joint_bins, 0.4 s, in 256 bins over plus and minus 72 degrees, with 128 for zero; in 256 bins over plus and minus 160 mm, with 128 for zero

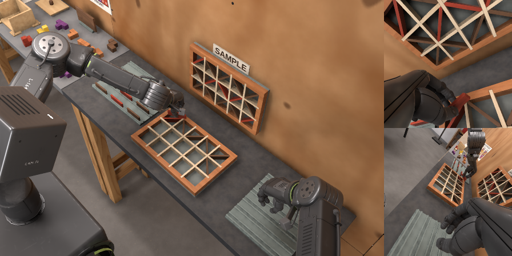R joints 96 64 -97 96 123 -65 -57, 500 -253 130, 0 0 -100, 17 99 0, 14, tips 13 26 104, 20 53 105, 5 53 105, -9 33 55, -17 33 50. L joints 101 39 -116 103 53 -70 100, 585 180 68, 4 0 -100, -92 -40 -4, 1, tips 13 -31 104, 20 -45 105, 6 -45 105, -8 -35 48, -18 -34 44. Torso joints 703. Base. Camera 41 -435 995, 45 45 -78, 71 -70 0

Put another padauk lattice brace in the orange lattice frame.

128 128 128 128 128 128 128 45 128 128 128 128 128 128 128 128 128 128 128 128 128 128 128 139 93 115 123 151 116 173 0 128 128 128 128 128 128 128 128 128 128 128 128 128 128 128 128 128 128 128
